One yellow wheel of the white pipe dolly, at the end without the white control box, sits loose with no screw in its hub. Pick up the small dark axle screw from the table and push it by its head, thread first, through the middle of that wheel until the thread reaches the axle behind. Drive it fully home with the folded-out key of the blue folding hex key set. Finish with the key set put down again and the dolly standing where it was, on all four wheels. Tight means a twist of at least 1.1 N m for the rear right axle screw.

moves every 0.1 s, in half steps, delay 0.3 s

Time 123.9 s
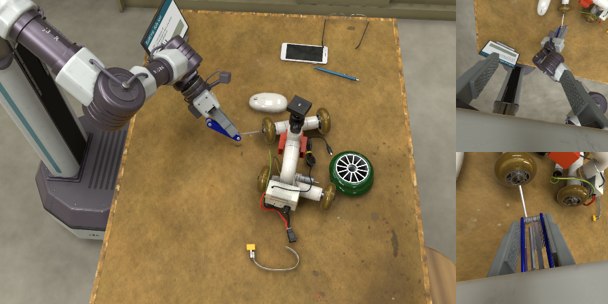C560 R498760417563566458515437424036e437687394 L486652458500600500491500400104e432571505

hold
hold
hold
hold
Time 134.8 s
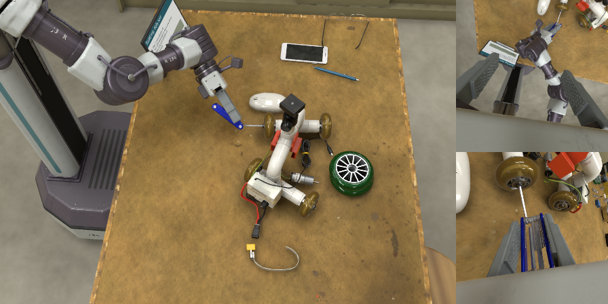C560 R500760425551557436498426432036e434700413 L486652458500600500491500400104e432571505

R497500498556502499500
R498500499557500498500
R498500499557500498500
R498500499557500498500
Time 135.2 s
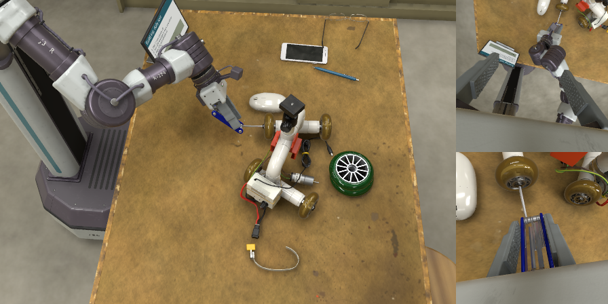C560 R500761423552577463498458409036e429696395 L486652458500600500491500400104e432571505

R498500499557500498500
R498500499557500498500
R500500500557500498500
R500502500556502497500
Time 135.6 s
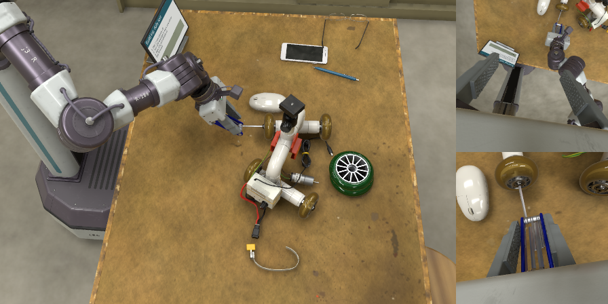C560 R500761423552585495497496400036e422689378 L486652458500600500491500400104e432571505

R500502500556502497500
R498502499557500498500
R498502499557500498500
R498502499553502497500
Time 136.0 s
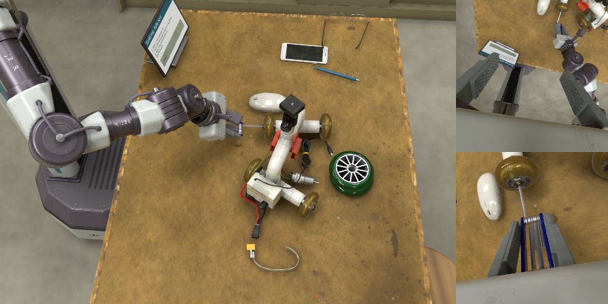C560 R500762423553581524497530405036e411687369 L486652458500600500491500400104e432571505

R500502500547502498500
R499502502537502499500
R499500502524500500500
R493498503
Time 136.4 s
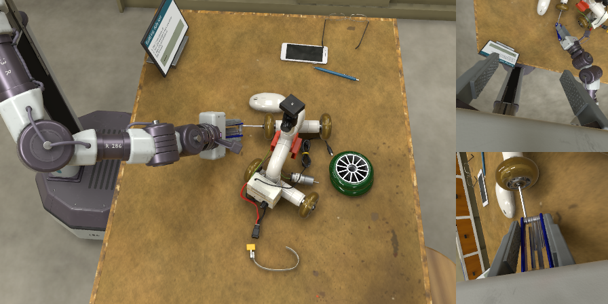C560 R500763423554562556498568427036e406690368 L486652458500600500491500400104e433571505

R489498502499500502500
R484498502
R484496502493500500500
R487496501481500499500
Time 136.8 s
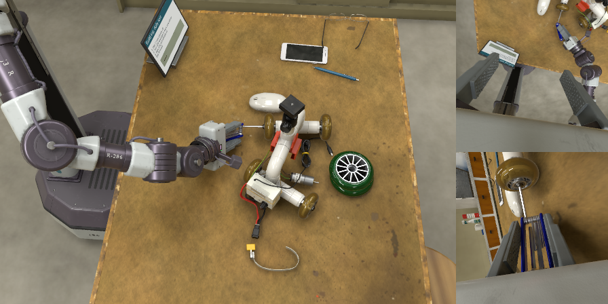C560 R500763422555550567499581441036e406693371 L486652458500600500491500400104e433571505

R491494503466500501500
R495494504441500501500
R497490505420500504500
R498488506404500502500
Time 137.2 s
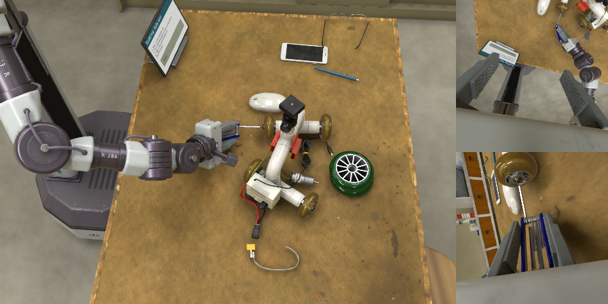C560 R497763422555555563498576436036e403692369 L486652458500600500491500400104e433571505

R497488505398500503500
R497490508394500503500
R501488506393500505500
R504488508390500502500
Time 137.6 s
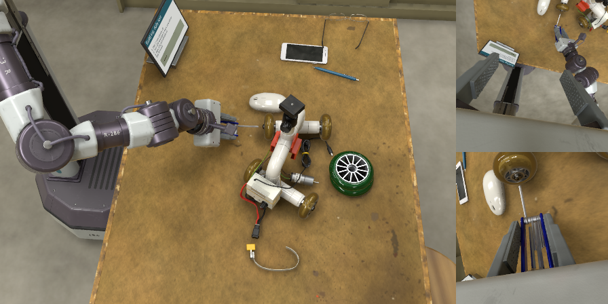C560 R497762423554579529497536407036e408688368 L486652458500600500491500400104e433571505

R507486512391500501500e553578693
R499492519392500502500e528560672
R489496517398502503500
R493492510420500501500
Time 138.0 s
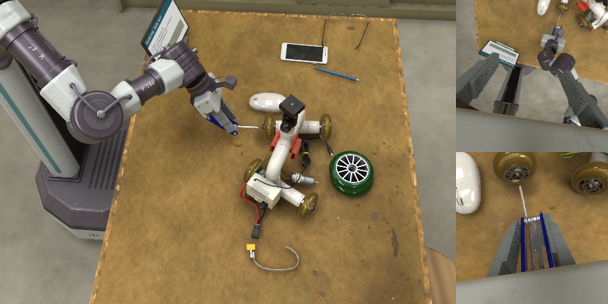C560 R497761423552579467497464407036e428695391 L486652458500600500491500400104e432571505

R500492507443498502500
R501496503470500501500
R498498503488500499500
R497498501
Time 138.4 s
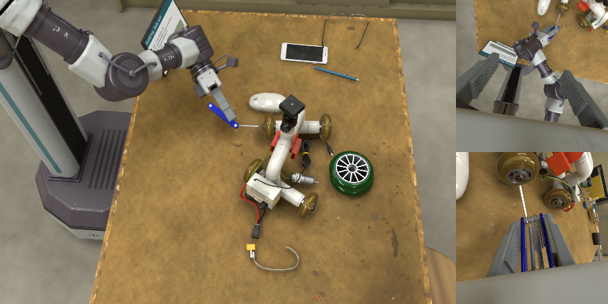C560 R497760426551542425498413450036e434702422 L486652458500600500491500400104e432571505

hold
hold
R500496500
R504496498500498500500
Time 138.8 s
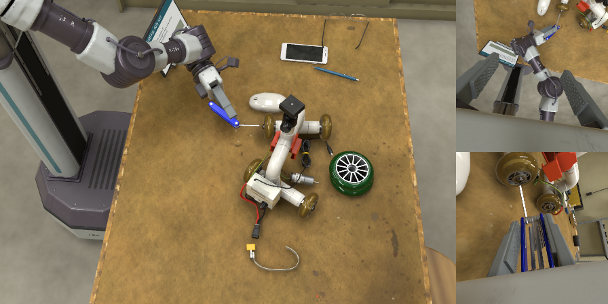C560 R497760426551532420499407462036e436701429 L486652458500600500491500400104e432571505

R505496496
R502496497
R501496498
R502498501
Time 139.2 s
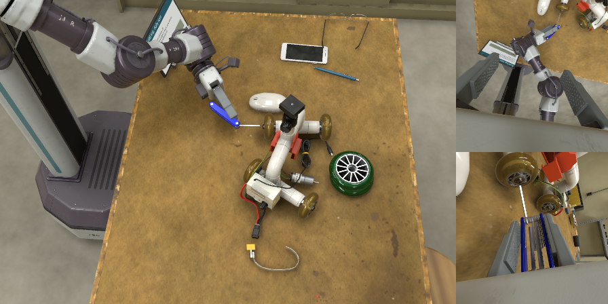C560 R498760426551532420499407462036e437701428 L486652458500600500491500400104e432571505

R502498501
R502496501
hold
R499496502
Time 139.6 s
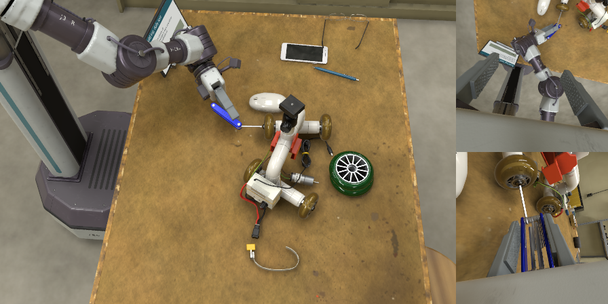C560 R499760425552532420499407462036e437700428 L486652458500600500491500400104e432571505

hold
hold
hold
R499496502507500500500
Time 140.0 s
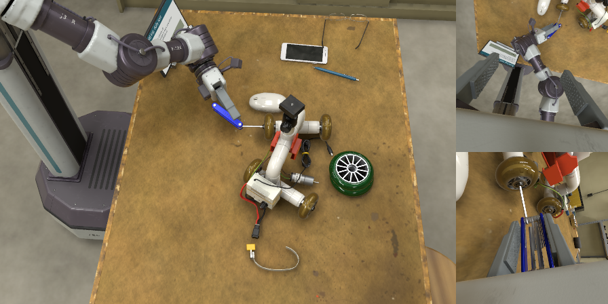C560 R500760425552532421499407462036e438699429 L486652458500600500491500400104e432571505

R500496500517500500500
R499498497533500498500
R497498493544500499500
R497498493554500498500
R497498493557502498500
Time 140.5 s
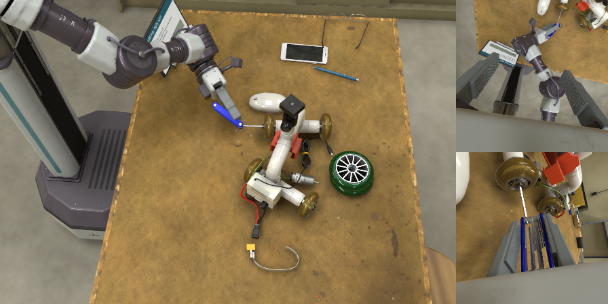C560 R500760425552537422499410457036e437699426 L486652458500600500491500400104e432571505

R498498496556502497500
R498498496552500499500
R498496499539500500500
R499496502528502502500
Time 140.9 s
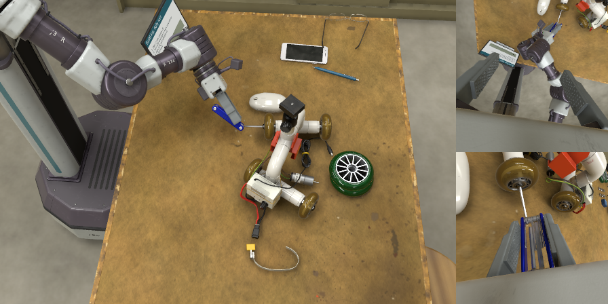C560 R500760424552560440498430428036e433700410 L486652458500600500491500400104e432571505

R501494503514506507500
R502494504505512518500
R503494502500516529500e505540595
R502498504501518534500e512530610
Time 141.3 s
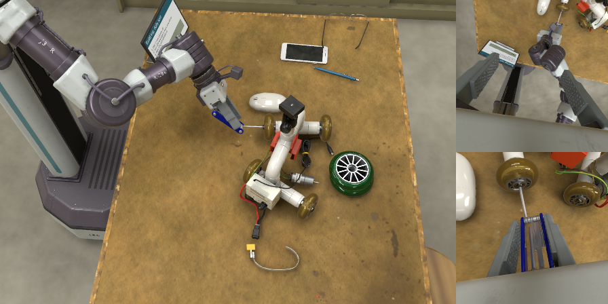C560 R500760423552575459498454411036e430697397 L486652458500600500491500400104e432571505

R500500500502520540500e527506603
R499500502502522547500e551472585
R499498502501524552500e568440561
R498498503500520543500
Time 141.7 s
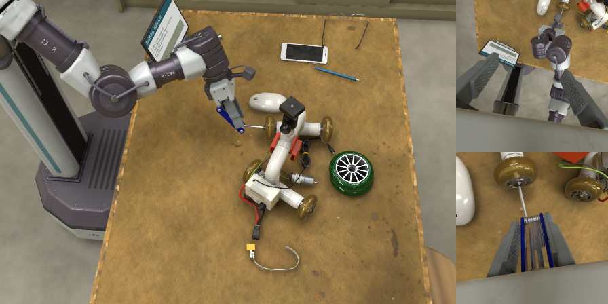C560 R501760423533584457497456410036e431703413 L486652458500600500491500400104e433571505

R496496502503514531500
R496496502515506513500
R496496499529502503500
R497498498534500499500e494506474
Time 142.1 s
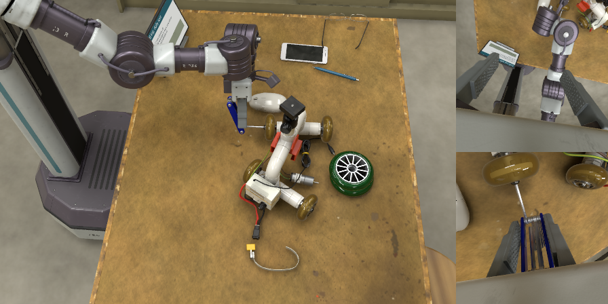C560 R501761423497590456497456410036e442694427 L486652458500600500491500400104e433571505

R495498497534500499500
R496498499536500498500
R496498502536500498500e498498474
R498496503524500500500
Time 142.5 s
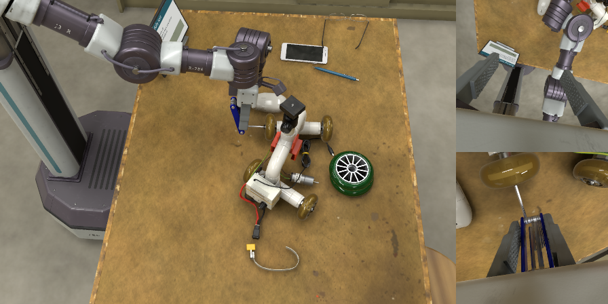C560 R502761423490595470497470405036e444691425 L486652458500600500491500400104e432571505

R497498505514500500500
hold
hold
hold
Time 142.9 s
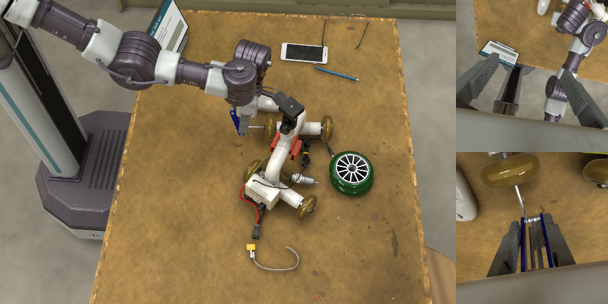C560 R501761422491599487497487401036e444692422 L486652458500600500491500400104e432571505

hold
R495496504500500500500
R495496504490500500500
R495496507488500499500
R497492508490500500500
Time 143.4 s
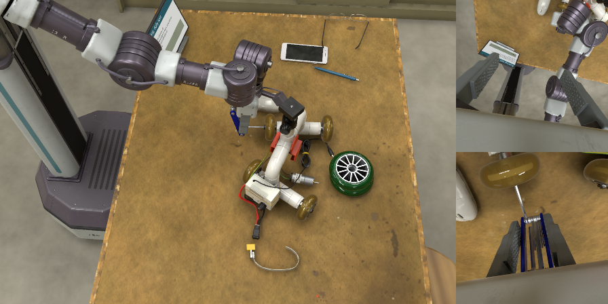C560 R502761422491599487497487401036e443692422 L486652458500600500491500400104e432571505

R495494507496500499500
R497494505498498499500
hold
R496494502
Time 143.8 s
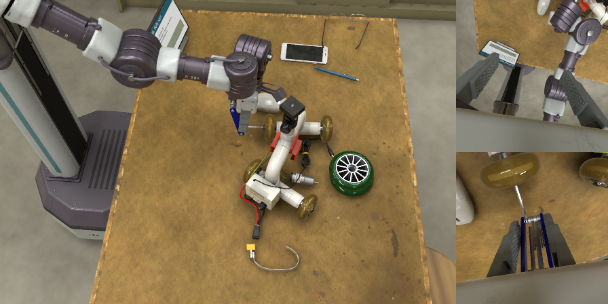C560 R501761423490597478497477403036e443692424 L486652458500600500491500400104e432571505

hold
hold
hold
hold
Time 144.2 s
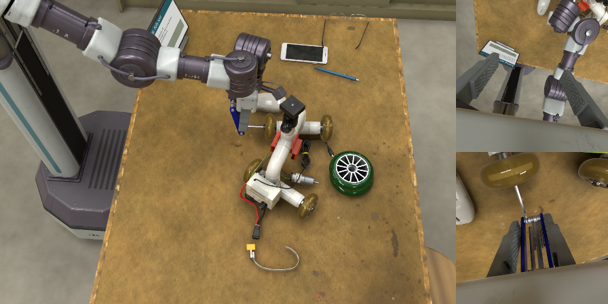C560 R501761423491597477497477403036e443692424 L486652458500600500491500400104e432571505

R496496502502498487500e474532502
R496496502502494472500
R493496500502490455500e412586486
R492494497499488444500
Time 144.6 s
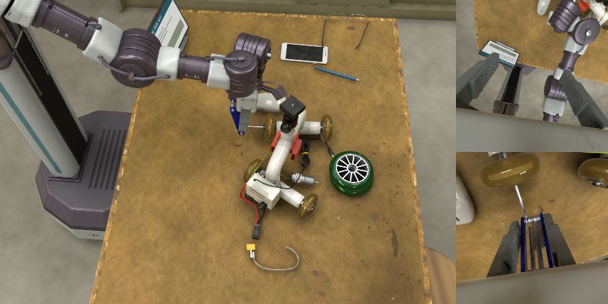C560 R501761423491597477497477403036e443692424 L486652458500600500491500400104e432571505

R491494499499488444500e396558397
R493496503500488450500e417520366
R495498507502488455500e438486354
R495498507503490461500e460456359
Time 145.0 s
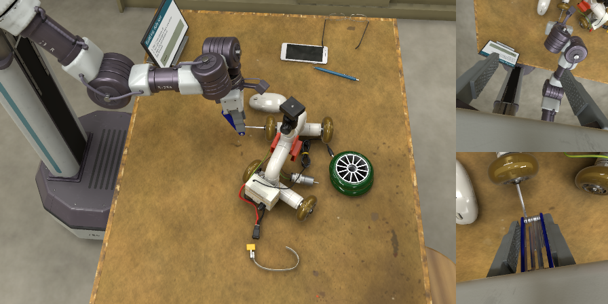C560 R501760422525594476496476403036e427708421 L486652458500600500491500400104e432571505

R493500507503490463500e480438377
R494500505504490466500e498434404
R493502503503492468500e509442434
R493502500503492468500e516456462
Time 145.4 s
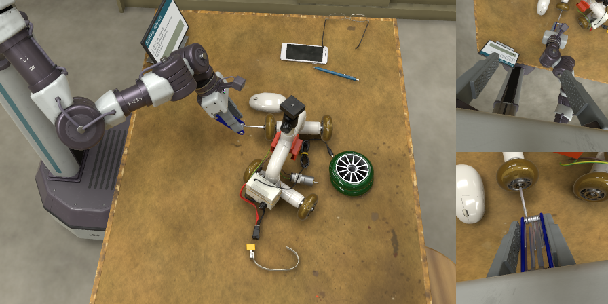C560 R501760423554582478497476403036e414707393 L486652458500600500491500400104e432571505

R492502497501492467500
R493500495501492467500
R495498497501494467500
R495498497501494467500e488532525
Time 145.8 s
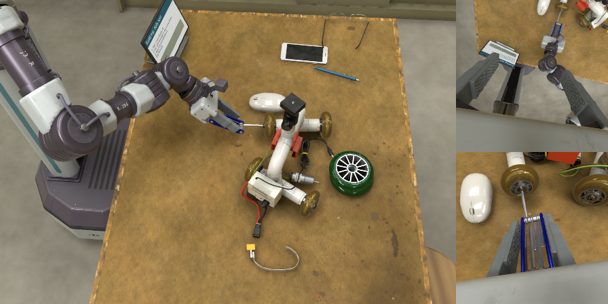C560 R500761424572567483497478403036e415694378 L486652458500600500491500400104e433571505

R497498498499494466500
R495496497500494468500e473540525
R492496497499496480500
R488496497
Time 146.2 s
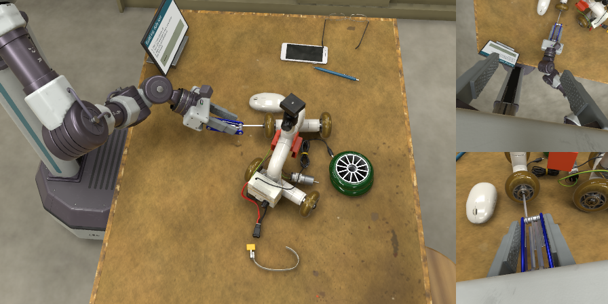C560 R499761423587548487498478403036e417695381 L486652458500600500491500400104e432571505

R485494497
R484496499
R489498502
hold
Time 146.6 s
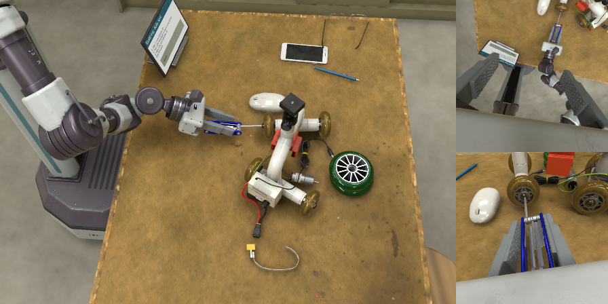C560 R498761423592538489497478403036e413701384 L486652458500600500491500400104e433571505

R499496502
hold
hold
hold
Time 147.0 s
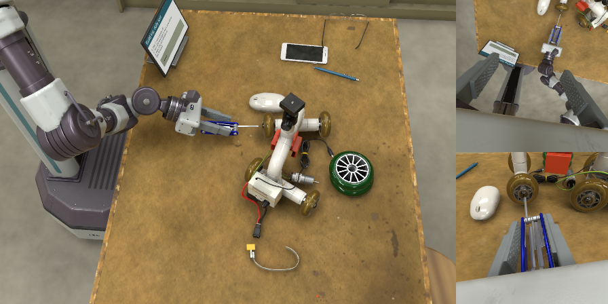C560 R496761423592538489497478403036e412701383 L486652458500600500491500400104e433571505

R498498503498500499500
hold
R499498504
hold
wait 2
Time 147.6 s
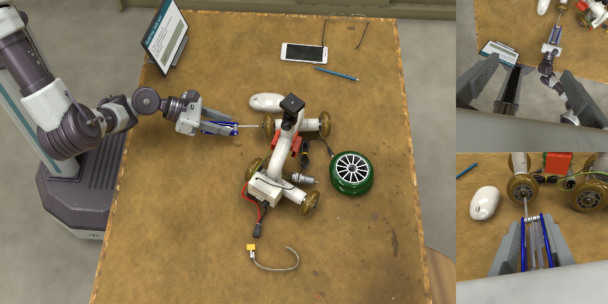C560 R496761423592537489497477403036e412701384 L486652458500600500491500400104e433571505

R481494496
R463490487503500499500
R445486463506500499500
R438484434507500497500
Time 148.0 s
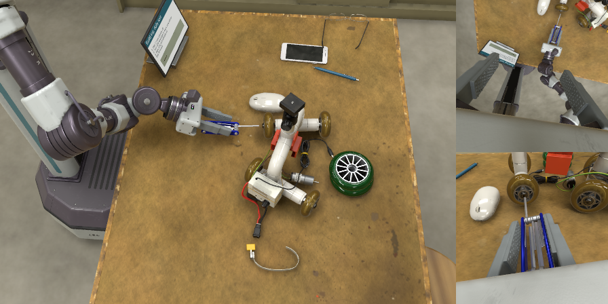C560 R496761423592537488497477403036e412701384 L486652458500600500491500400104e433571505

R440488406507498497500
R450490389508498498500e456440422
R460494381508498498500
R468496379508498498500
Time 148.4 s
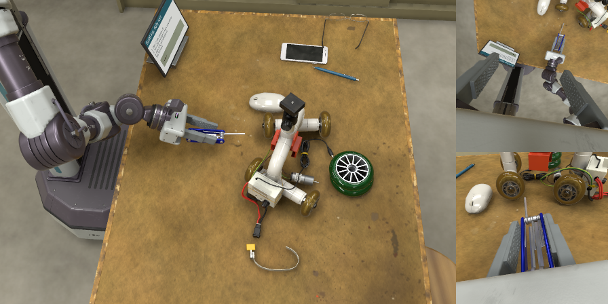C560 R486759413592537490497481402036e405698376 L486652458500600500491500400104e433571505

R474500378507498500500
R478502376507500500500
R482502377507500500500
R487506377507500500500e483468479
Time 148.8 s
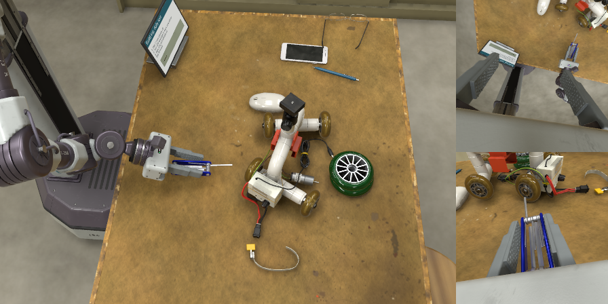C560 R478758389593537494498487401036e396686362 L486652458500600500491500400104e433571505

R490510377507498500500e491482489
R494512377508498498500e494502501
R497516384508500498500
R503522400507500500500
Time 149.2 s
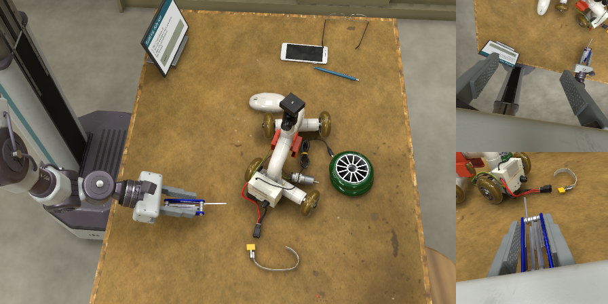C560 R475760364593537496499492400036e389677355 L486652458500600500491500400104e433571505

R508526428506500499500
R510526461504502501500
R506520487
R501510498500502500500
